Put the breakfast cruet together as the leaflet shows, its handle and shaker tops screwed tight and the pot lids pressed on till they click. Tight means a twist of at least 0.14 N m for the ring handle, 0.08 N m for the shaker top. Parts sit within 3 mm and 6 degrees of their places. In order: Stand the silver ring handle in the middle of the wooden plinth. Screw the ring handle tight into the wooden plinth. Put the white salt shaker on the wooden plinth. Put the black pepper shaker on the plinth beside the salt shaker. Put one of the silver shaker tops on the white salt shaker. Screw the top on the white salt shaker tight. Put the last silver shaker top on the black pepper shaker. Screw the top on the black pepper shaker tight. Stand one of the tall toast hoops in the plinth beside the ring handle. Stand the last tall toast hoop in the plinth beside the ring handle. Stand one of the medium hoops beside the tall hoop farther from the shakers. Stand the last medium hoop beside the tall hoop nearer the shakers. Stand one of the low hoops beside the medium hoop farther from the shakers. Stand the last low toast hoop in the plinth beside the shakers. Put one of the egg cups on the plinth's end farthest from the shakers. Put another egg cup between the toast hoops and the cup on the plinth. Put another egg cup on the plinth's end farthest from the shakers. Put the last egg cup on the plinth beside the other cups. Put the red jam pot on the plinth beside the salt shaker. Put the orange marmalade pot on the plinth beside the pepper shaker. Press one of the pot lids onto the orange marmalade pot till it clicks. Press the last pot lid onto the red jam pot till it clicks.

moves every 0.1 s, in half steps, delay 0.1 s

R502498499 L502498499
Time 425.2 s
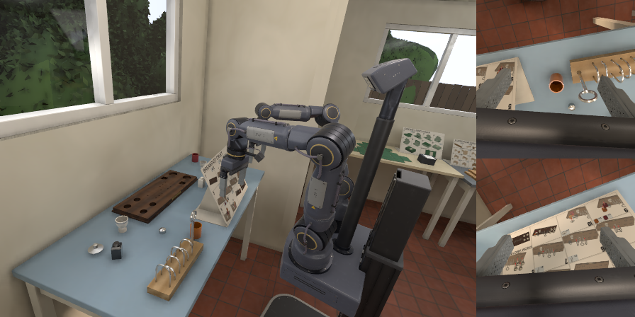C522 R534610521500600500445500416110e611550534 L506613445500600500446500416110e562544390

R505496509 L498496494
R510492524500498500500 L491492484500498500500
R517486545500494500500 L481486473500494500500
R525482563500494500500 L474480464500492500500
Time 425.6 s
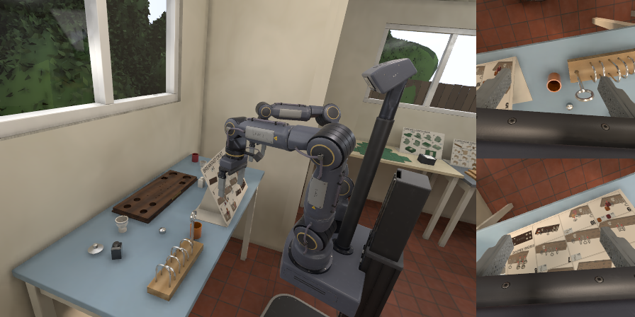C522 R535609525500600500446500416110e612550534 L505612443500600500447500415110e562544390

R530480574500492500500 L467476458500492500500
R532476580500492500500 L462476455501492502500
R533474582500492500500 L462476455500492500500
R535474588500492500500 L462476454498492501500
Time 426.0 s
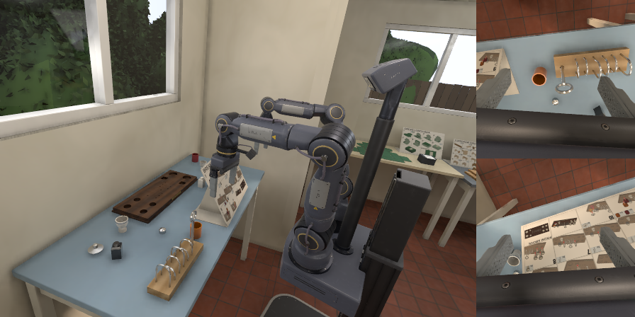C522 R541604541500600499452500412110e618550536 L497607433500600501452501412110e562544390

R536478585500492500500 L462476455498492501500
R537476587502492499500 L462474454500492500500
R536474585502492499500 L461474452500492500500
R533474582500492500500 L459476452501490502500
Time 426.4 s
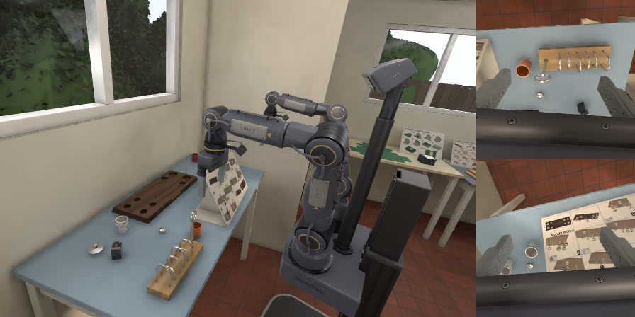C522 R548599561500600500457500410110e623550539 L488601423501600500458501409110e560545391

R531472582500492500500 L461476452501492502500
R534470586502492499500 L462476449498492501500
R534474586502490499500 L463476451498492501500
R532478586500490500500 L462474455500492500500
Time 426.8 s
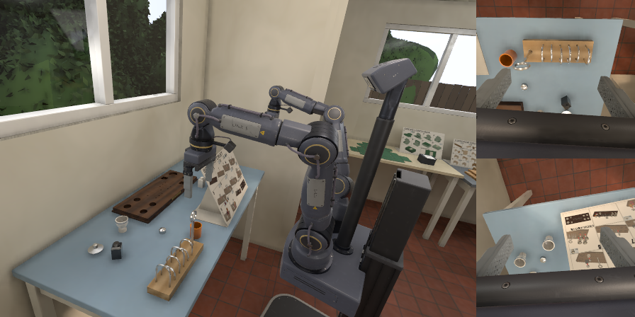C522 R555593580500600500463500407110e622552542 L479596413500600500464500407110e555545393

R530482579500492500500 L464474459500492500500
R526482567502494499500 L469478462498492501500
R519484553502496499500 L477484469499494503500
R514488536 L485490480501496502500
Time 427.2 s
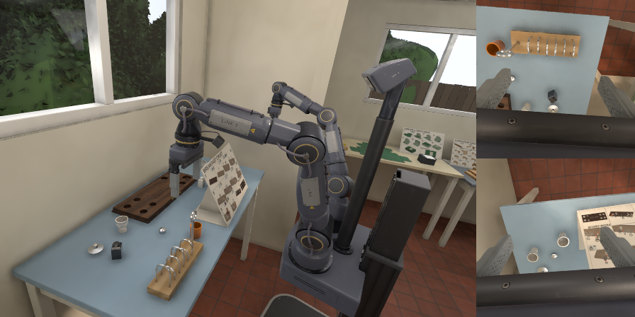C522 R561589596500600499469499405110e618557548 L471591404500600500469500405110e548547396

R511494520502498499500 L492494488500498500500
hold
R502500499500500500500
hold
hold
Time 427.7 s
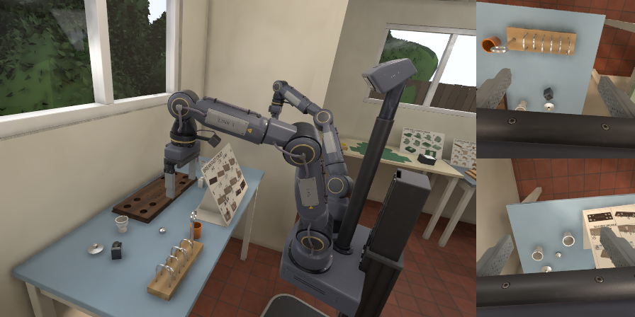C522 R562588600500600500470500405110e615560550 L469590402500600500470500405110e546548397

hold
hold
R503496497 L504498499
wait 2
L502498499
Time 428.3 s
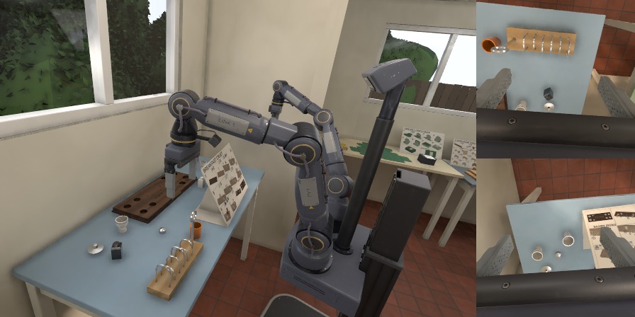C522 R562588600500600500470500405110e615560550 L469590402500600500470500405110e546547397

hold
E497503
E483520
E461545
E444563
E444563
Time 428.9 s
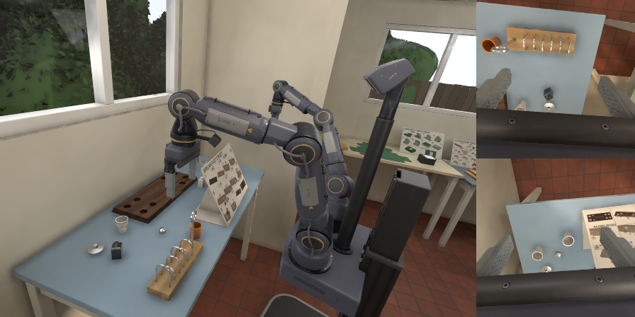C522 R562588600500600500470500405110e615560550 L469590402500600500470500405110e546547397

E461543
hold
hold
hold
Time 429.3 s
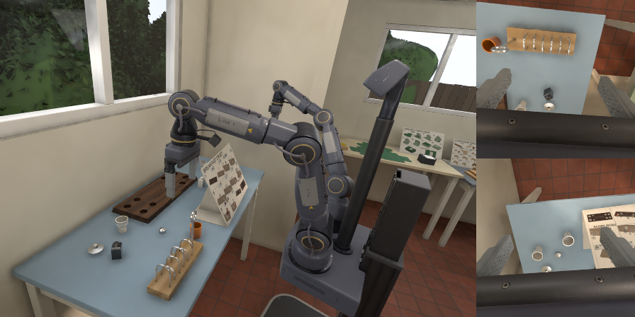C522 R562588600500600500470500405110e615560550 L469590402500600500470500405110e546547397

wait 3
L502498499
R502490499e503494505 L502488499e498490501
R502474499e503478505 L502474499e498474501
R504458499e499464503 L503458498e498462501
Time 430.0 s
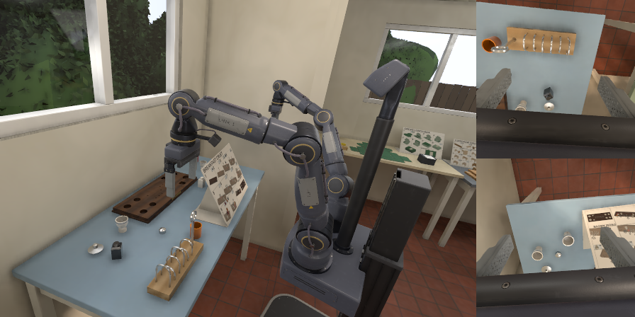C522 R562587599500600500470500405110e615559551 L469589402500600500470500405110e546547397

R504448499e493462500 L503450498e497460502
R502446499e491462501 L503446501e497460502
R502454499e494462502 L503454501e497460502
R502458499e498460501 L502458499e498460501
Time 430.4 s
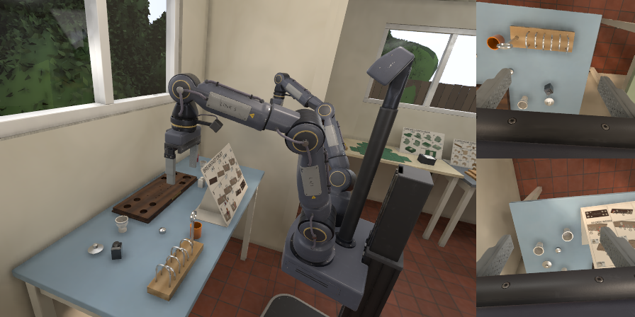C522 R563577600500600500470500405110e614551551 L469579402500600500470500405110e546538397

R502460499e500460500 L502462499e498460501
R502458499e500458500 L502458499e498458501
R503466498e507456500 L502466499e502458499
R504482499e507468500 L503482498
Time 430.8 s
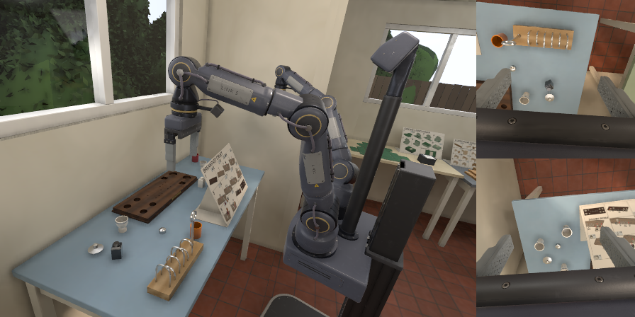C522 R562567600500600500470500405110e614541551 L469570402500600500470500405110e546529397

L503494498
R502500499
hold
hold
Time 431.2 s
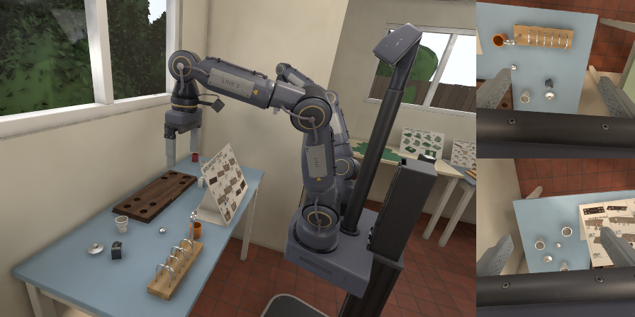C522 R563565600500600500470500405110e616537551 L469568402500600500470500405110e546525397

L503498498
R502500496 L509500492500506500500
R501500494500500500496 L513504487500514500494
R499500491500502500500 L520506482500522500500
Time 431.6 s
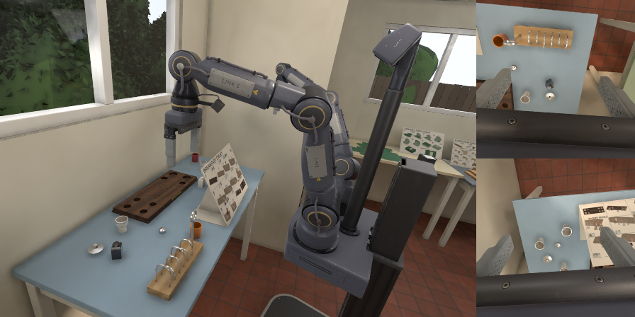C522 R562566599500600500470500405110e616537551 L470568401500600500468500405110e547525396

R498502489501502502494 L524508477500528500489
R498502487501502502504 L529510474500532500500
R498500487500502500490 L530510473500534500495
R497500485500502500497 L527510473500534500500
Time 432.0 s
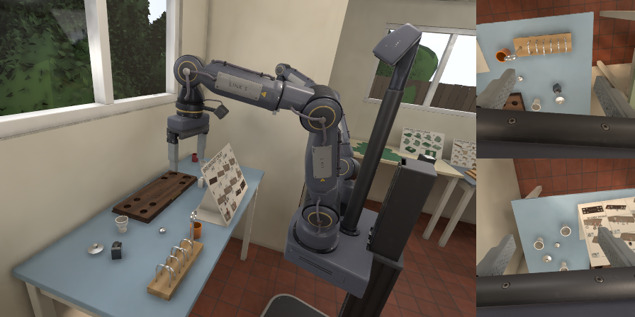C522 R562566597500600500469500405104e617536550 L474570397500600500450500413099e552523393

R497504485500502500494 L525512472500536500495
R498502487 L527512473500536500500
R497500488500502500492 L529510471500534500495
R497502485 L529508471500534500500
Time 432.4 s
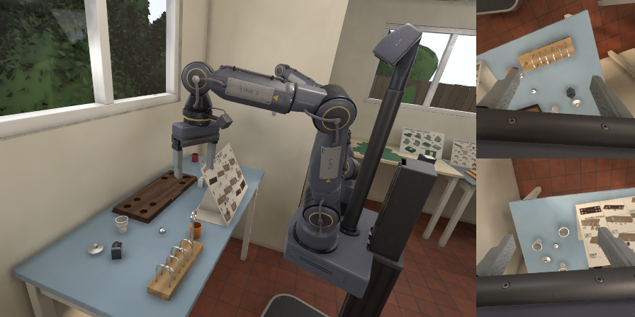C522 R561567595500600500468500405104e618535549 L480573391500600500429500430089e558522391

R500504486498502501492 L530510473500534500495
R498502487 L530512473500536500500
R498502489500502500500 L529514471500536500495
R497502488 L529514471500534500500
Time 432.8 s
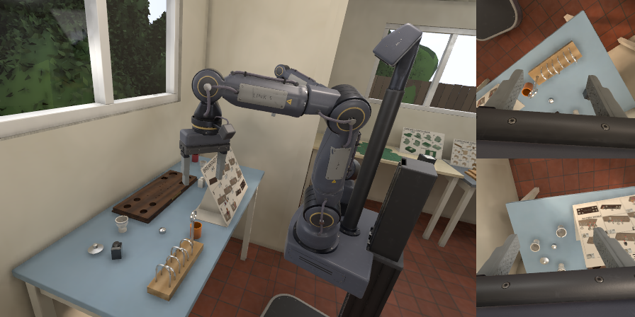C522 R560568592500600499466499406093e619534548 L486576385500600500412500452079e564522389

R497502485501502502495 L530510469500534500495
R498502487501502502500 L531510470500536500500
R498502487500502500497 L533512474500536500495
R497502488500502500500 L533512474500534500500
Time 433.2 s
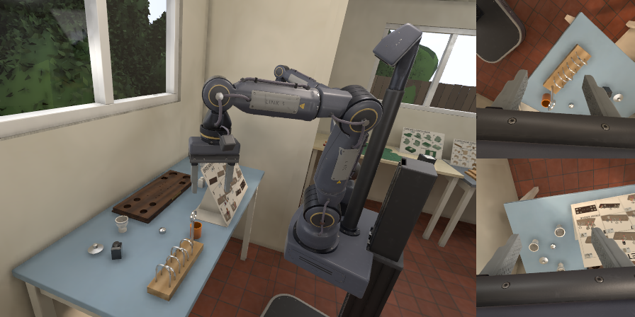C522 R559568589500600500465500406088e620533546 L492579379500600500403500477069e570521388

R498502487500502500497 L532512469500534500495
R498500487500502500500 L531512468500536500500
R498500487500502500500 L531512470500536500495
R498502487500502500500 L527512473500534500500
